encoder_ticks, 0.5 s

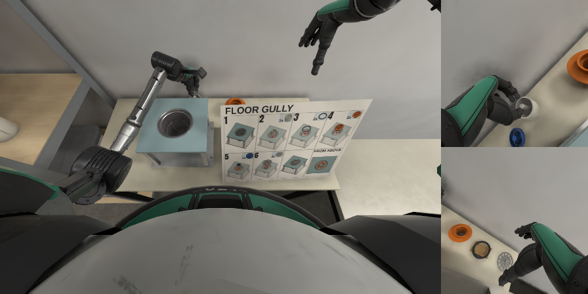R joints 63 65 -47 122 -120 86 -132, 474 -238 324, 0 0 -100, 100 0 0, 96, tips 15 -12 123, 21 106 124, 4 106 125, -13 107 122, -28 104 102. L joints 32 15 -26 85 19 -69 12, 585 119 95, 0 0 -100, -97 23 0, 20, tips 15 -29 124, 24 -65 125, 6 -64 125, -10 -40 66, -21 -39 60. Torso joints 337. Base. Head 0 62. Camera 82 0 572, 43 0 -90, 0 -100 0
2765,2791,1517,3435,682,3021,544,96,15,-12,123,21,106,124,4,106,125,-13,107,122,-28,104,102,2417,2217,1748,3013,2262,1258,2181,20,15,-29,124,24,-65,125,6,-64,125,-10,-40,66,-21,-39,60,337,0,0,2048,2048,2752

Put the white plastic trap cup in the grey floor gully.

2765,2791,1517,3435,682,3021,544,96,15,-12,123,21,106,124,4,106,125,-13,107,122,-28,104,102,2412,2207,1746,2997,2226,1269,2218,20,15,-29,124,24,-65,125,6,-65,125,-10,-40,67,-21,-39,60,337,0,0,2048,2048,2751
